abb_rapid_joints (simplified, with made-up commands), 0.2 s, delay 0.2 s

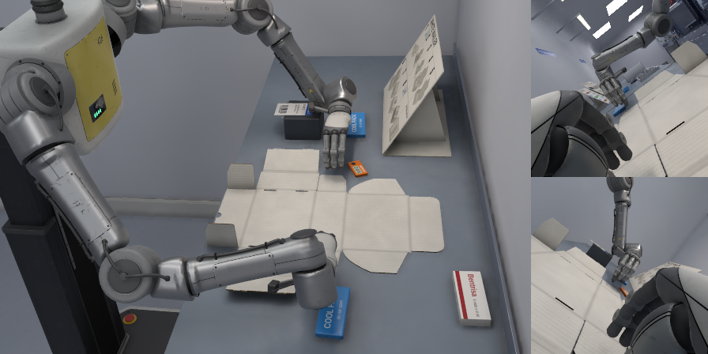R joints 33 31 -16 73 103 -81 -78, 634 -169 39, -1 51 -86, -1 86 51, 20, tips 16 32 134, 25 69 135, 6 69 135, -11 69 131. L joints 66 51 -122 62 26 65 37, 631 234 39, 1 -52 -86, 0 86 -52, 20, tips 16 -33 135, 25 -68 135, 6 -69 136, -11 -69 131. Torso joints 832. Base. Camera 771 -1215 988, -18 81 -56, 98 17 -8
T_ROB_R: MoveAbsJ [32.5,30.8,-16.2,73.0,103.0,-80.7,-77.7], v10, fine, tool0;
T_ROB_R: g_MoveTo 20.4;
T_ROB_R: Set_thumb [15.5,32.2,134.4];
T_ROB_R: Set_index [24.7,69.0,135.2];
T_ROB_R: Set_middle [6.3,68.6,135.2];
T_ROB_R: Set_ring [-11.2,69.3,131.4];
T_ROB_L: MoveAbsJ [66.5,51.2,-121.9,62.3,25.5,64.7,36.9], v10, fine, tool0;
T_ROB_L: g_MoveTo 19.9;
T_ROB_L: Set_thumb [15.5,-32.5,134.8];
T_ROB_L: Set_index [24.8,-68.4,135.1];
T_ROB_L: Set_middle [6.3,-68.9,135.6];
T_ROB_L: Set_ring [-11.2,-69.4,131.3];
Set_torso [831.9];
Set_base [0.0,0.0,0.0];

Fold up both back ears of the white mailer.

T_ROB_R: MoveAbsJ [32.6,29.9,-16.4,71.3,102.6,-80.6,-79.2], v40, fine, tool0;
T_ROB_R: g_MoveTo 20.3;
T_ROB_R: Set_thumb [15.7,32.2,134.4];
T_ROB_R: Set_middle [6.3,68.6,135.5];
T_ROB_R: Set_ring [-11.2,69.6,131.4];
T_ROB_L: MoveAbsJ [65.4,49.8,-121.8,60.2,25.8,65.3,36.6], v50, fine, tool0;
T_ROB_L: Set_thumb [15.5,-33.3,134.0];
T_ROB_L: Set_index [24.8,-68.5,135.2];
T_ROB_L: Set_middle [6.3,-68.8,135.9];
T_ROB_L: Set_ring [-11.2,-69.7,131.4];
Set_base [0.0,-0.1,0.0];
